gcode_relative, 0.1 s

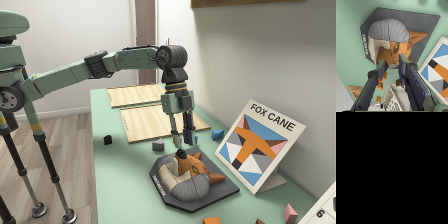R 920 -45 981, 24 -25 -94, 69 72 -2, 29. Base. Camera 985 -510 1311, -22 87 -45, 97 25 2

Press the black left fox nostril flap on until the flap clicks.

G91 G1 X-0.2 Y0.3 Z11.0 A0.1 B0.3 C0.0 S29.1
